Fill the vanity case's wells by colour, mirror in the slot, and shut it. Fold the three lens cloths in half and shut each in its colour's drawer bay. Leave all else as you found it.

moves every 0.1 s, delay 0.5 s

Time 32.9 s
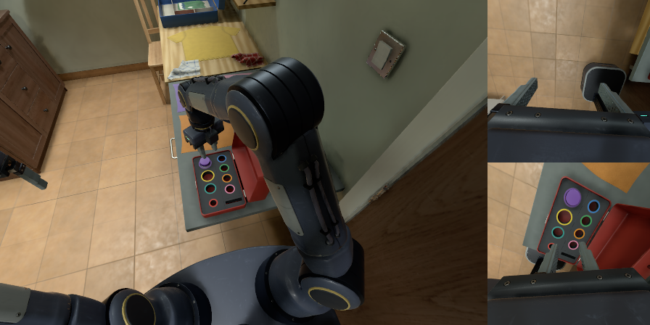C555 R473639354499600500568500573036e511544298 L362619307500600499596500527110e409540248 E485555

R541497497500484500500
R544497498500483500500
R543497498500483500500
R543497498500483500500
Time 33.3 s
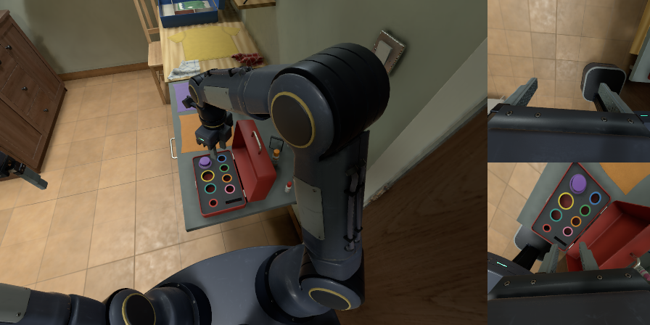C555 R483632349500600500548500588036e523537294 L362619307500600499596500527110e409540248 E485555

R544498497500483499500
R545498497500483499500
R545497496500484500500
R544497496500484500500
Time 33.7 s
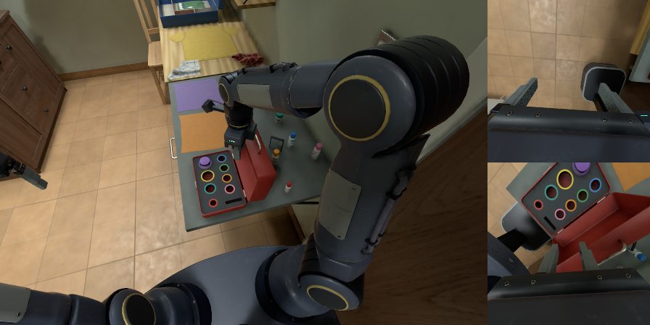C555 R502631348499600500523500597036e540534291 L361619307500600499596500527110e409540248 E485555

R544499496500483500500
R541503498500483499500
R537509499500484499500
R528519500500490500500
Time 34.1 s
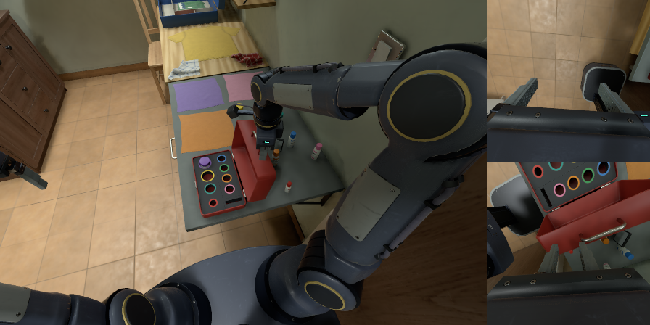C555 R518630347500600500501500600036e550533289 L361619307500600499596500527110e409540248 E485555

R522529499500496500500e491501511
R515538499
R509541499
R506544499
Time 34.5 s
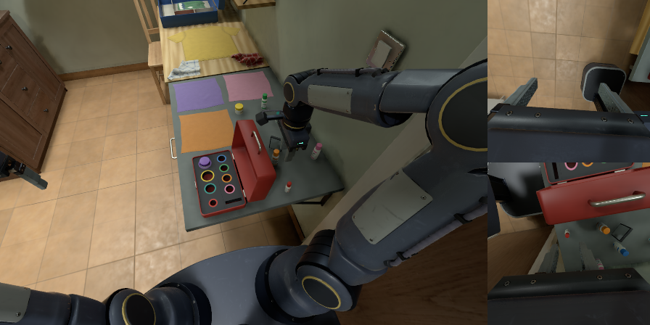C555 R535631347500600500478500598036e561533285 L361619307500600499596500527110e409540248 E485555

R503543498
R502540498
R500535499
R500527499
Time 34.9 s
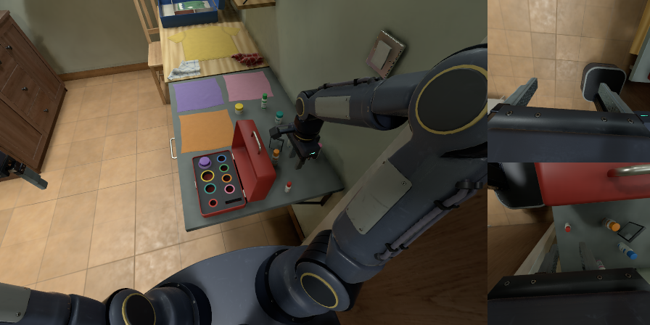C555 R543643347500600499472501596036e558534289 L361619307500600499596500527110e409540248 E485555

R500518500
R501509500
hold
hold
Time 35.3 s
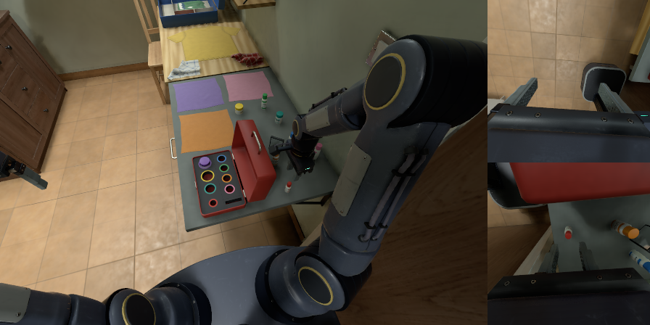C555 R544661347500600499472501596036e551537301 L361619307500600499596500527110e409540248 E485555

hold
R500504499
R501508499
R501513499
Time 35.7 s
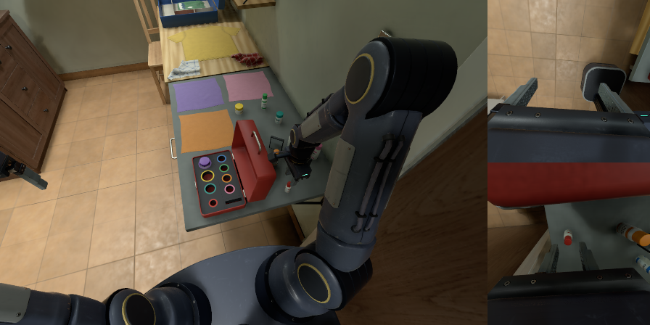C555 R544668347500600500472500596036e549541309 L361619307500600499596500527110e409540248 E485555

R501516499
R501519499
R500518498
R500513498
R500508499
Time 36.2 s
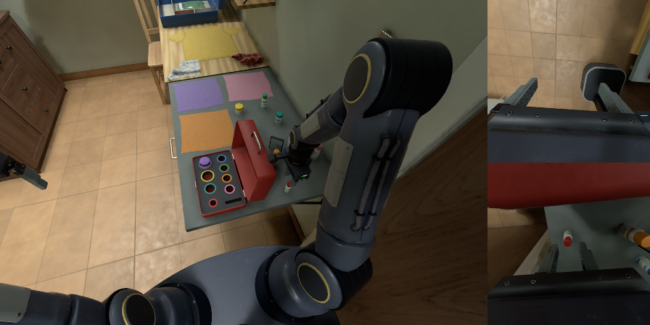C555 R544669347500600500472500596036e548542310 L361619307500600499596500527110e409540248 E485555

hold
hold
hold
R501500499500500500464
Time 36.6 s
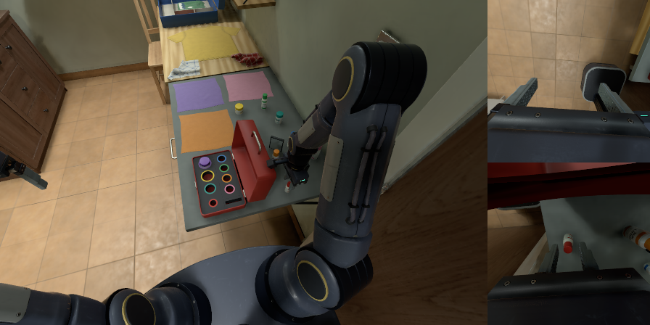C555 R544677347500600500472500596036e547546316 L361619307500600499596500527110e409540248 E485555

hold
hold
hold
hold
hold
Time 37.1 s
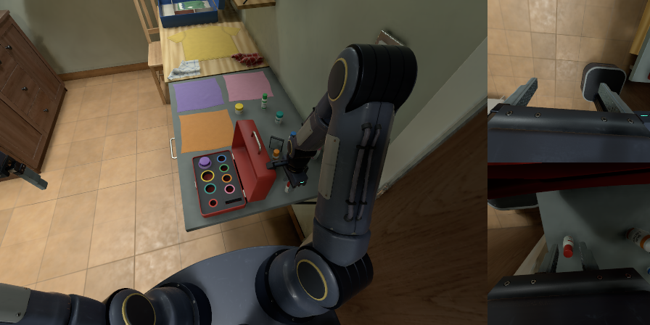C555 R544679346500600500472500596036e547548318 L361619307500600499596500527110e409540248 E485555

hold
hold
R501489499
R501477499
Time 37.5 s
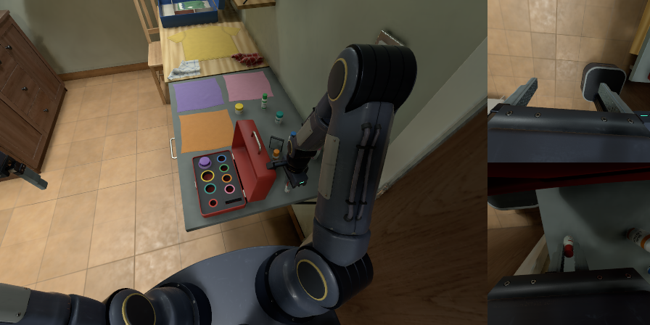C555 R544679346500600500472500596015e547548318 L361619307500600499596500527110e409540248 E485555

R501464500e504480469
R502456500e507478463
R501453500e511480461
R500453501e514483463
R499453501500500500500e516487464
R498454500
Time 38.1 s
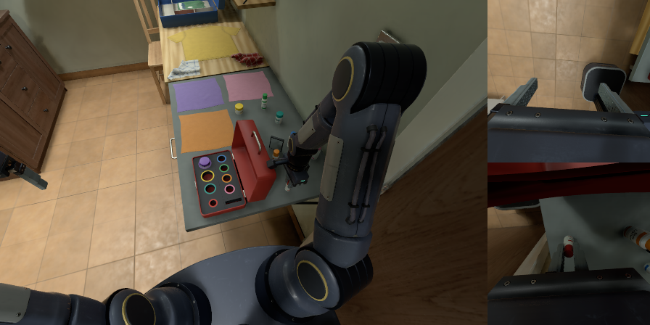C555 R544673346500600500472500596015e548543311 L361619307500600499596500527110e409540248 E485555

R495454499
R492456498
R487457498
R482458496
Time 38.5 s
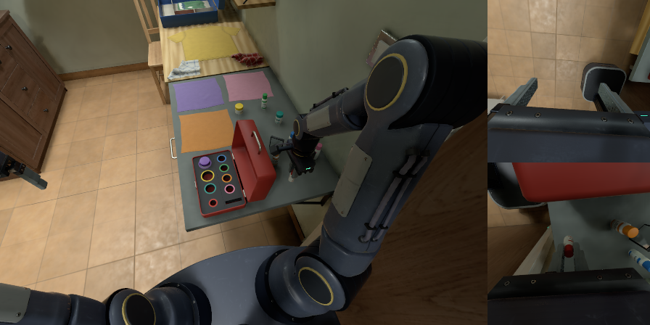C555 R544656347500600500472500596015e552536299 L361619307500600499596500527110e409540248 E485555

R476464495500500500500
R471471493
R465481492
R461488490
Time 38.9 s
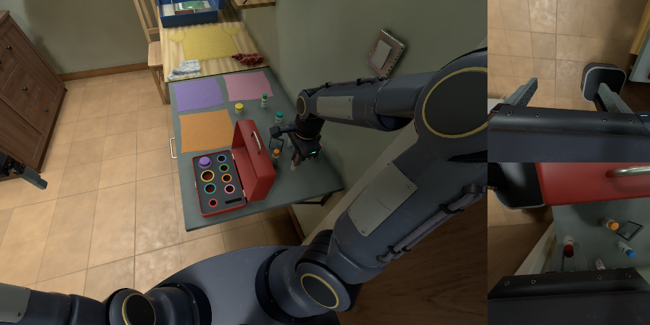C555 R542638347500600500472500596015e560533286 L361619307500600499596500527110e409540248 E485555

R457495489
R457499488
R456499488
R456499489
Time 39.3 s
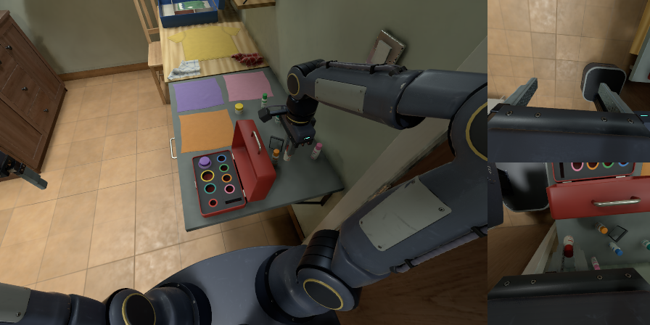C555 R531622345500600500472500596015e564533281 L361619307500600499596500527110e409540248 E485555

R456500489e472498506
R457503489e470499505
R459507489e470500506
R464514490e471502507
